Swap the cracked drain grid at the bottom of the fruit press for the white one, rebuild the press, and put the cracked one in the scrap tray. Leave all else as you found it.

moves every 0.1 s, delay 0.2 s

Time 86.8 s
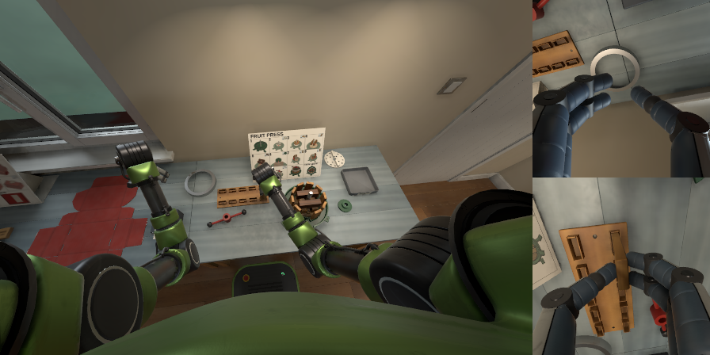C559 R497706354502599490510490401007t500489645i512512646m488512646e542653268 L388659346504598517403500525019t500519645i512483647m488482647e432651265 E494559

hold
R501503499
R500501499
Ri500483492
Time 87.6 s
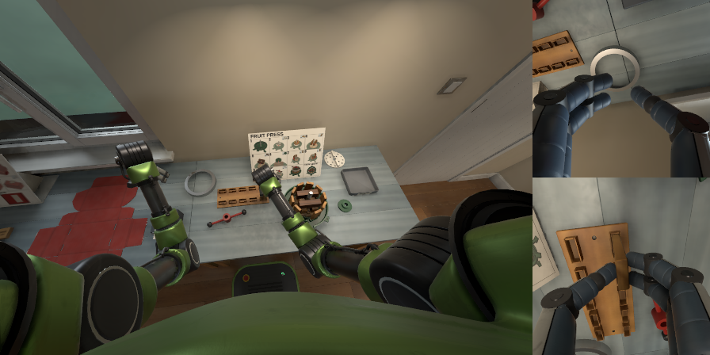C559 R496708354502600490510490401007t500489645i512512646m488512646e542653268 L388659346504598517403500525019t500519645i512483647m488482647e432651265 E494559

Rt500499500i500501500m500501500
Rt500498500i500502500m500502500
R501498499t500497500i500503500m500503500
R501495500t500497500i500503500m500503500 L503499498
R500484499 L515500497499502500500
R500472499t500497500 L530501495499505500500
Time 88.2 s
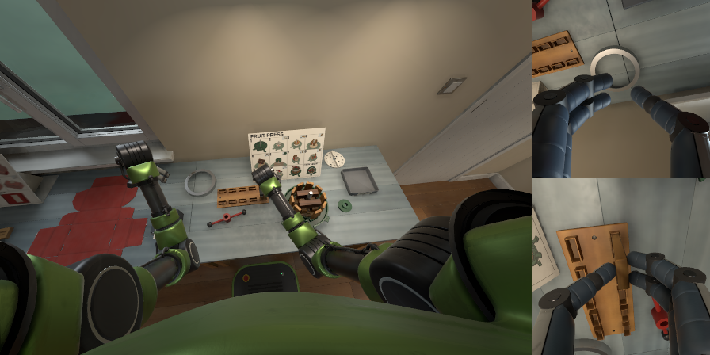C559 R496708354502600490510490401013t500486645i512515646m488515646e542653268 L388659346504598517403500525019t500519645i512483647m488482647e432651265 E494559

R504458497500501500500t500497500m500501500 L549502492498508500500
R510449495500503500500i500501500 L563503489498510500500
R524446490500508501500m500501500 L573503487498511500500
R538448484500513501500 L577504487498511499500
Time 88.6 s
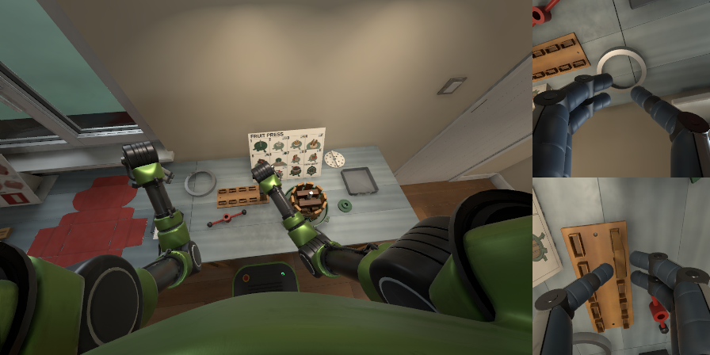C559 R497699354502600490510490401018t500482645i512517646m488517646e542653268 L398660344505599515405500530019t500519645i512483647m488482647e436653262 E494559

R550456477500518501500 L578504487498511499500
R558464473501522501500 L578504488497511499500
R563474470501524502500 L577502487497512499500
R567481469501525502500 L576501487497512499500
